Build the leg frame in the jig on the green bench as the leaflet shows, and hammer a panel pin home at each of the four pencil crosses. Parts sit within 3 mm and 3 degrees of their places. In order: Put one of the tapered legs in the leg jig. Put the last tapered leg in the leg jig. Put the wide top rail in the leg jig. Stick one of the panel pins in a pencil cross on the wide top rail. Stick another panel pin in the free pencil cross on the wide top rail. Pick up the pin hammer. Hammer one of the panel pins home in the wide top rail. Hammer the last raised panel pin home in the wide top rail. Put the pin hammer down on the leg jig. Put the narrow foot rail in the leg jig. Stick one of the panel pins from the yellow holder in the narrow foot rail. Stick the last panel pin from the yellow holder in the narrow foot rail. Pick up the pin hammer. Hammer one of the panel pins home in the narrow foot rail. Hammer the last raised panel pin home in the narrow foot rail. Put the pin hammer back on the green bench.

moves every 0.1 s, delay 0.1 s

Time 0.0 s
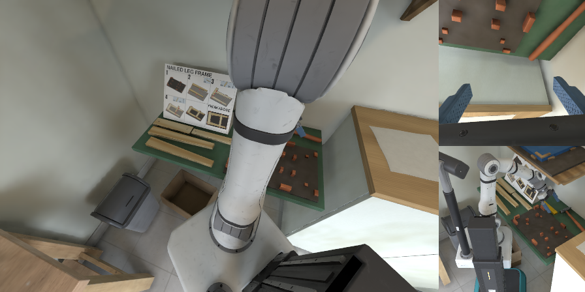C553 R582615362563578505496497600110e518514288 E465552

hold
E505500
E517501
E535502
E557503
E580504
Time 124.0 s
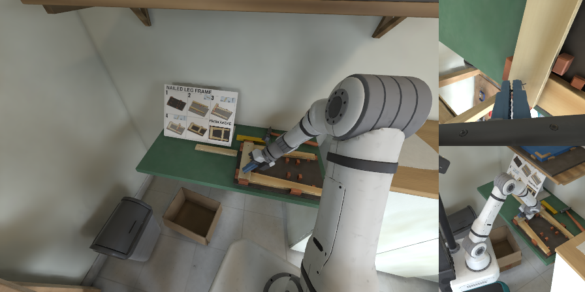C547 R530659354439579498579560513002e559536300 E529547

R498507500503500480500
R499506500503500481500
R500506500503500482500
R500505500503500482500
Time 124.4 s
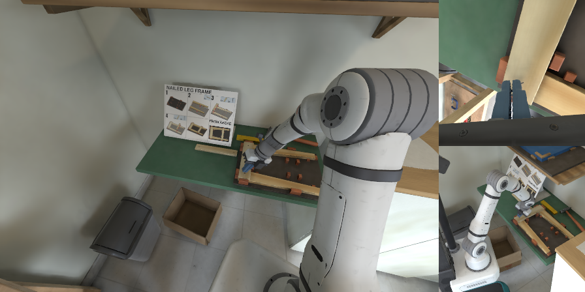C547 R531659354462593501592537515002e552531294 E529547

R500504500503500482500
R501503500502499483500
R501502501502499485500
R501501501502500488500
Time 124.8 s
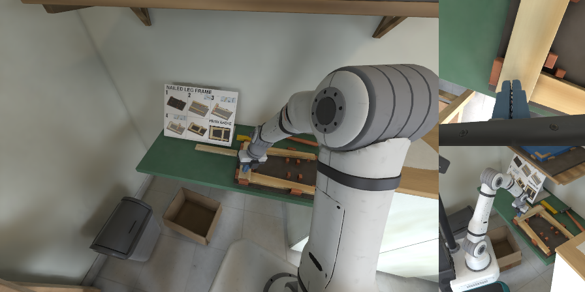C547 R532659354488599505598511516001e545529290 E529547

R501501501502500491500
hold
R501501500501500498515
R501501500500500500512
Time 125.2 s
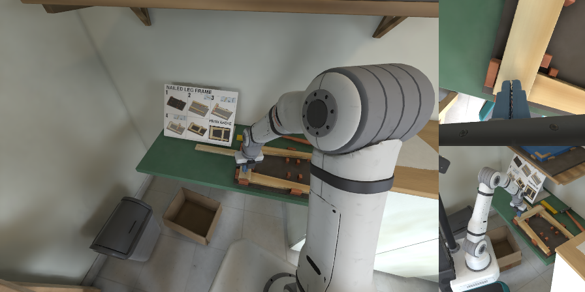C547 R532659354498600507599501517002e543529289 E529547

R500500500500500500500
hold
hold
R500496500
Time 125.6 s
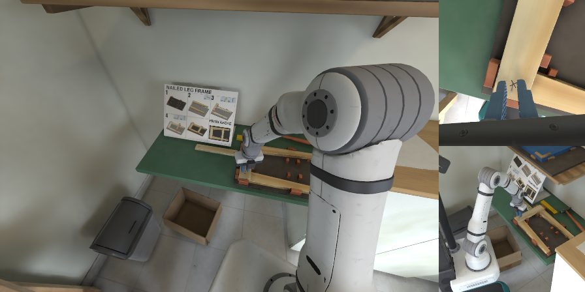C547 R532659354499600507599500516014e543529289 E529547

R500490500
R499483500
R499479499
R500480500
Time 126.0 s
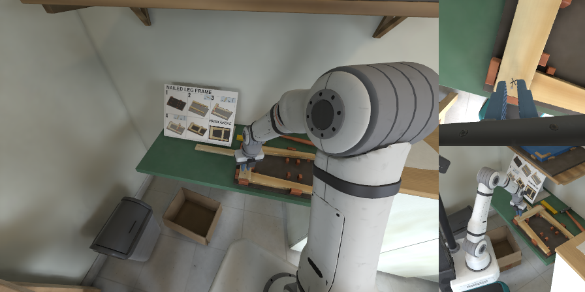C547 R532654354499600507599500516014e544527285 E529547

R500485500
hold
R500498500
hold
